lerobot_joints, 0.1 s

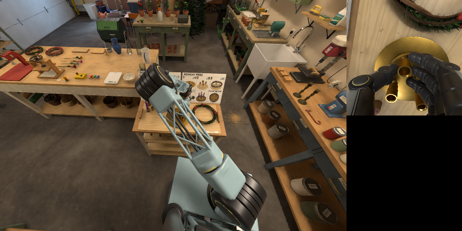R joints -57 63 -46 99 62 47 130, 676 291 83, 0 1 -100, -86 -51 0, 23, tips 0 -23 176, 30 16 176, 0 23 178, -30 15 176. Torso joints 706. Camera 10 220 965, 55 13 -83, 23 -97 0
{"j1.pos": -57.3, "j2.pos": 63.4, "j3.pos": -45.8, "j4.pos": 99.3, "j5.pos": 62.3, "j6.pos": 46.7, "j7.pos": 129.8, "grip.pos": 15, "thumb_x.pos": 0.0, "thumb_y.pos": -23.1, "thumb_z.pos": 175.9, "index_x.pos": 30.3, "index_y.pos": 16.2, "index_z.pos": 176.4, "middle_x.pos": 0.0, "middle_y.pos": 23.2, "middle_z.pos": 177.7, "ring_x.pos": -30.3, "ring_y.pos": 15.4, "ring_z.pos": 176.1, "t1.pos": 705.8}

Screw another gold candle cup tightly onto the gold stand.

{"j1.pos": -62.4, "j2.pos": 69.0, "j3.pos": -54.5, "j4.pos": 99.4, "j5.pos": 70.6, "j6.pos": 53.5, "j7.pos": 148.4, "grip.pos": 5, "thumb_x.pos": 0.0, "thumb_y.pos": -13.4, "thumb_z.pos": 172.9, "index_x.pos": 30.3, "index_y.pos": 16.1, "index_z.pos": 176.4, "middle_x.pos": 0.0, "middle_y.pos": 13.6, "middle_z.pos": 174.8, "ring_x.pos": -30.3, "ring_y.pos": 15.5, "ring_z.pos": 176.1, "t1.pos": 705.3}
